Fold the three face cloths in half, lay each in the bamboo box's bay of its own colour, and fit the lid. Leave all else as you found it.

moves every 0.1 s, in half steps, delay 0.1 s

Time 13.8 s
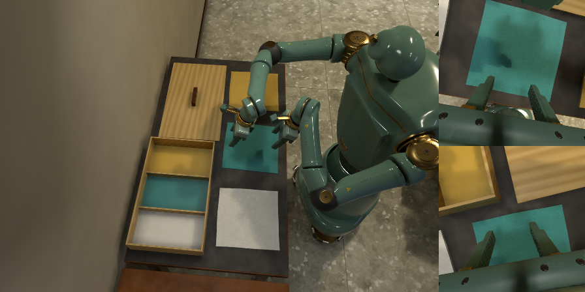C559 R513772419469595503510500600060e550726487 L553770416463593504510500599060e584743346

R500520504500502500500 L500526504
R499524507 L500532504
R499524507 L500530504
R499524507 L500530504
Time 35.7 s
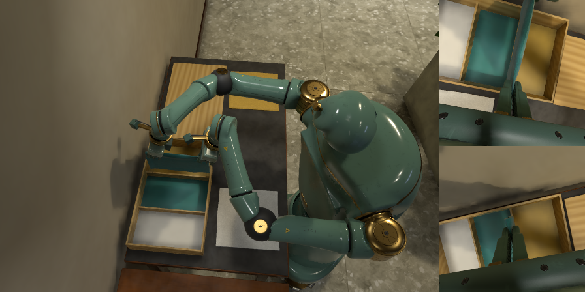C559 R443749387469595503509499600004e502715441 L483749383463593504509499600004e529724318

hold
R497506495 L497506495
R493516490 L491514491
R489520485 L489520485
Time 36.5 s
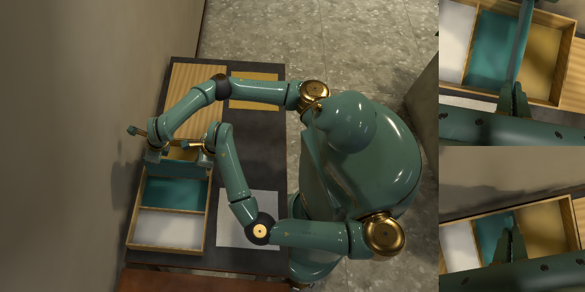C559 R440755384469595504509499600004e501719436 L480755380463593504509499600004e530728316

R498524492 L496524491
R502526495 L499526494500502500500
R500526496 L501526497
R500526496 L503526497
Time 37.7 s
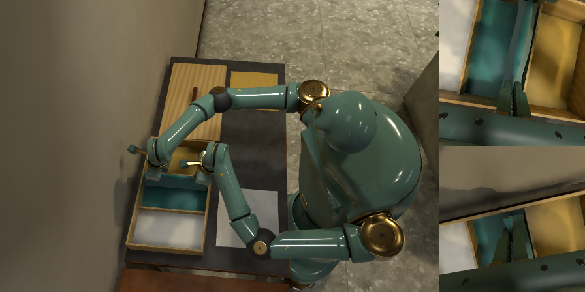C559 R439770376470595508509495599004e501725426 L479770372463593508510495599004e532740306

R500514480 L499514478506500499500
R500516480504500500500 L500516480506500499500
R500516480506500499500 L500518480506500499500
R500518480507500501500 L500518480507500501500
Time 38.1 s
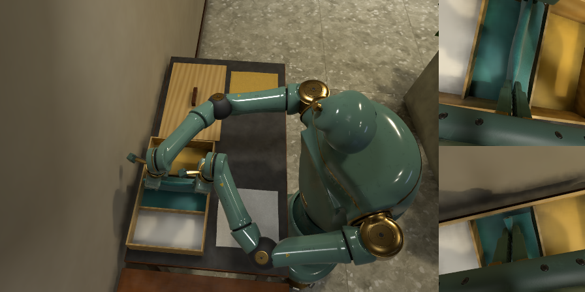C559 R438774371470595511510491599004e501726420 L478773368464592512510491599004e533744301

R500520480507500501500 L500518480507500501500
R500520480506500499500 L501520479506500499500
R501520482506500499500 L500520480506500499500
R501518484506498499500 L499520483506500499500
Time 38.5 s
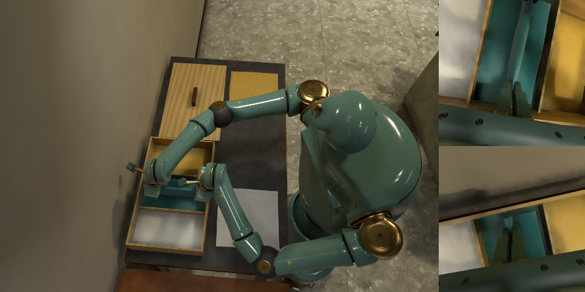C559 R438778367471594516510486599004e502728412 L478778364464592516510486599004e535748296

R502516486506498499500 L500516487506500499500
R501514488504500500500 L500514487
R501512488 L500514487504500500500
R501512488503500501500 L500514491504500500500
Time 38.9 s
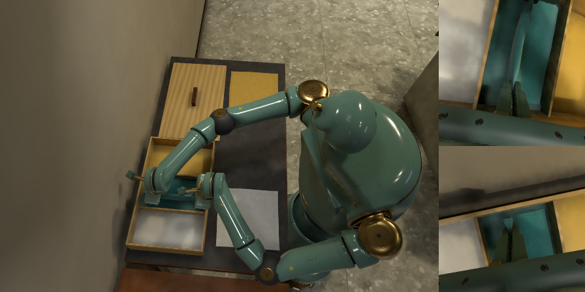C559 R438782364471594519509483598004e503729407 L477782360464591520510482598004e537751293

R499510489505500502500 L500512491504500500500
R500510491 L501510493
R501508493504500500500 L501508493504500500500
R500508496 L501508493
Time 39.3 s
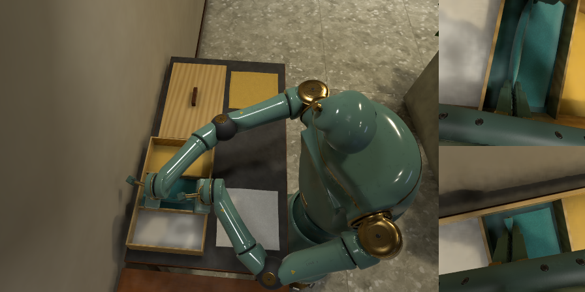C559 R438785362471593521509481598004e505729401 L477784359464591522510480598004e539754291

R499506494 L502508495
R501504497502500499500 L501504497502500499500
hold
R502500499
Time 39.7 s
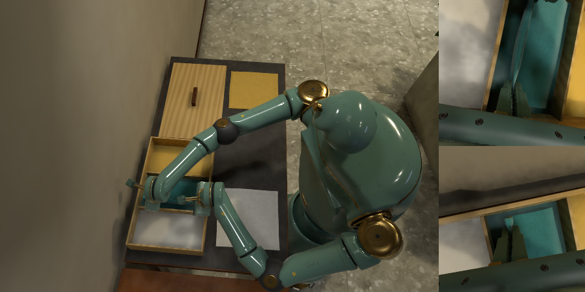C559 R437786361471593523509479597004e505729399 L477786358465591523510479597004e540754290

hold
R502500499500500500519 L500500500500500500520
hold
hold
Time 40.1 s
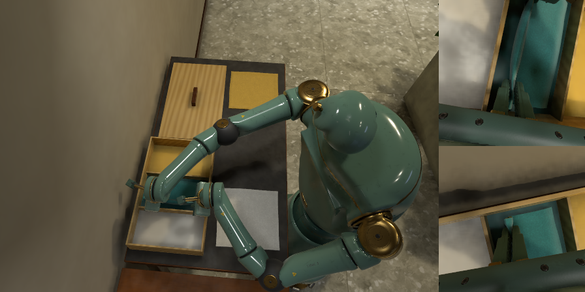C559 R437786361471593523509479597023e505730399 L477786357465591523509479597024e540755290

L503498501
hold
hold
hold
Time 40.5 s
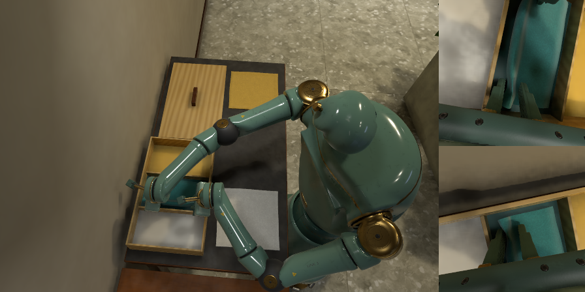C559 R437786361471593523509479597023e505730399 L477786358465591523509479597024e540755290

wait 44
R502498499 L502498499
R500496496 L501496497
R499492494 L500494496
R500490496 L499490494
R500488496 L502486495
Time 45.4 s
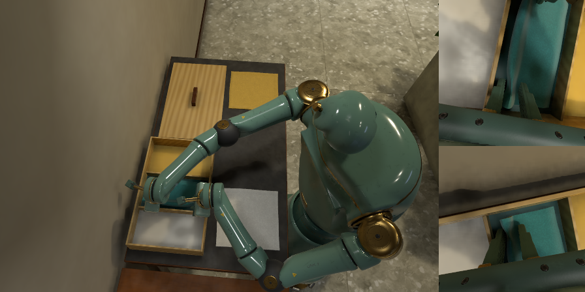C559 R437785360471593523509479597023e506729397 L477785357465591523509479597024e540754289

R500484496 L502484495
R500478496498500501500 L500480496496500502500
R501472497494500501500 L501474497494500501500
R502464499492500502500 L501464497491500500500
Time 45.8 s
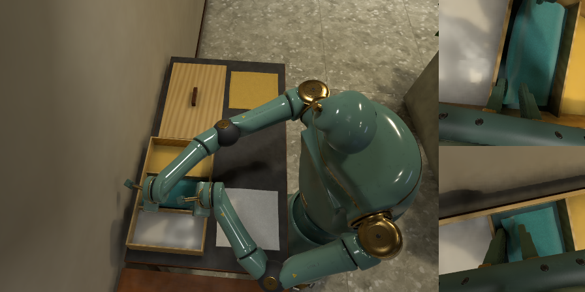C559 R437781359471593521509481598023e505727398 L477781356464591521510481598024e538751289

R501460497489500501510 L499460498489500501509e485474511
R501460497489500501500 L500460500489500501500
R499462503489500501508 L502464504489500501516
R501466506489500501500 L503466505489500501500
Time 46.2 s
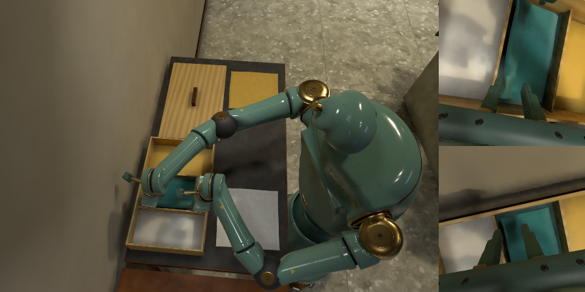C559 R437772359470594514509489599041e503724404 L477773356464592514510488599042e535745291

R502468508489500501509 L502466508489500501509
R502470510489500501500 L502468510489500501500
R503472512491500500509 L502472510489500501509
R503474512492500502500 L501476513492500502500
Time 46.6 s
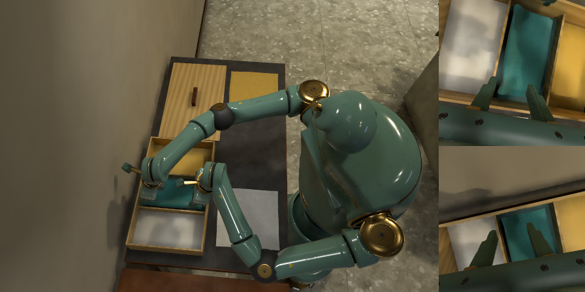C559 R437766361470595506510496599059e501723411 L477766357463593507510496599060e532739295

R502478510494500501500 L501478511494500501500
R502488508496500500500 L503486507496500500500
L501494502
hold
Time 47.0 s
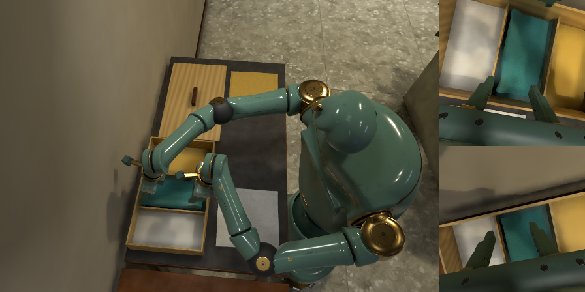C559 R437764362469595503509500600059e501722415 L477763359463593504510500600060e531735297

hold
R498510496500500500479 L503510497500500500478
R493522494500500500462 L504522494500500500462
R490530493 L505532491
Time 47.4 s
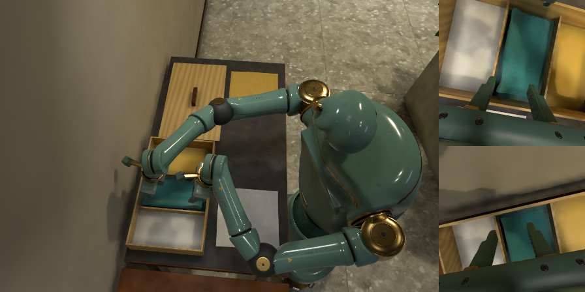C559 R437766362469595503509500600022e501723414 L477766358463593504510500600024e531737296

R492532493500500500489 L507532490500500500487
R492534493 L507534492
R492534493500500500497 L506534493500500500497
R494532492 L503534492
